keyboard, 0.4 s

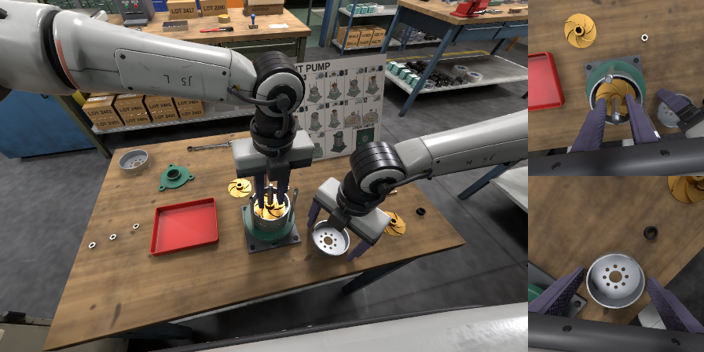R 164 480 198, 0 100 0, 68 0 -74, 106. L 14 379 245, 0 100 0, 98 0 22, 32. Base. Head -7 50. Camera 502, 0 77 64, 100 0 0

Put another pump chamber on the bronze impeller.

L> r64
